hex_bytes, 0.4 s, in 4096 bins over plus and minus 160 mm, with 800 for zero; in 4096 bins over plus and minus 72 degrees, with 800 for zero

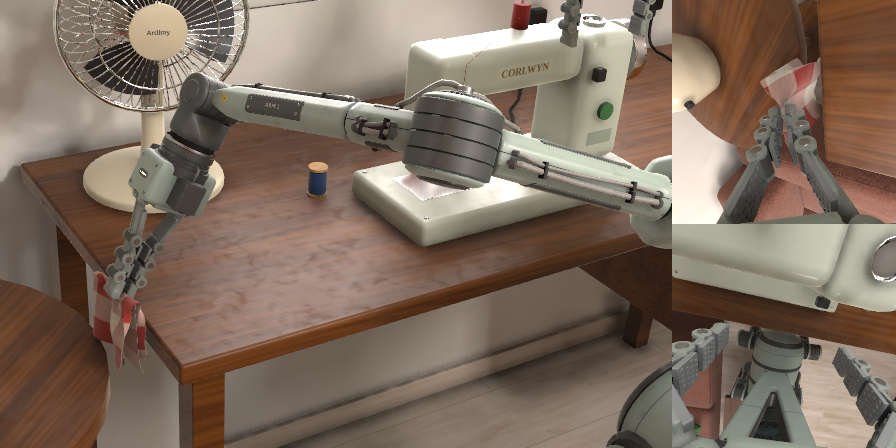R 400 503 1497, 0 100 0, 86 0 52, 116. L -215 713 1136, -41 87 -28, 72 50 49, 6. Camera 1533, 3 48 88, 100 -5 0

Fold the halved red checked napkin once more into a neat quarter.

8007FF8008008008000007FBA106EB86A803801F77
